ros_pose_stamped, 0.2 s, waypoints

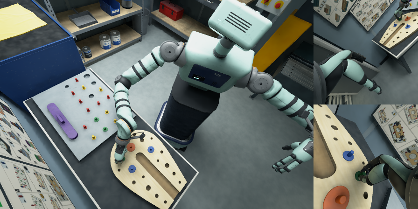R 626 -258 48, 0 0 -100, 100 1 0, 4, tips 13 29 104, 18 48 105, 3 44 104. L 459 306 322, 0 0 -100, -91 42 0, 81, tips 13 10 103, 18 -89 104, 3 -90 105. Base. Camera 743 -134 794, -54 -8 -84, -34 93 13
right_pose: {position: {x: 0.6257, y: -0.2582, z: 0.0479}, orientation: {x: 0.703, y: 0.711, z: 0.001, w: 0.000}}
right_gripper: {position: 0.0041}
right_thumb: {thumb_x: 0.0130, thumb_y: 0.0293, thumb_z: 0.1043}
right_index: {index_x: 0.0181, index_y: 0.0483, index_z: 0.1055}
right_middle: {middle_x: 0.0034, middle_y: 0.0438, middle_z: 0.1042}
left_pose: {position: {x: 0.4594, y: 0.3061, z: 0.3223}, orientation: {x: 0.538, y: -0.843, z: 0.000, w: 0.001}}
left_gripper: {position: 0.0806}
left_thumb: {thumb_x: 0.0127, thumb_y: 0.0103, thumb_z: 0.1033}
left_index: {index_x: 0.0178, index_y: -0.0890, index_z: 0.1043}
left_middle: {middle_x: 0.0034, middle_y: -0.0895, middle_z: 0.1052}
base: {forward: 0.0000, left: 0.0000, turn_left: 0.000}

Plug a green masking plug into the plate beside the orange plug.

right_pose: {position: {x: 0.6257, y: -0.2584, z: 0.0494}, orientation: {x: 0.703, y: 0.711, z: 0.001, w: 0.000}}
right_gripper: {position: 0.0000}
right_thumb: {thumb_x: 0.0130, thumb_y: 0.0303, thumb_z: 0.1043}
right_index: {index_x: 0.0181, index_y: 0.0473, index_z: 0.1055}
right_middle: {middle_x: 0.0035, middle_y: 0.0433, middle_z: 0.1047}
left_pose: {position: {x: 0.4591, y: 0.3061, z: 0.3223}, orientation: {x: 0.538, y: -0.843, z: 0.000, w: 0.001}}
base: {forward: -0.0001, left: 0.0000, turn_left: 0.000}
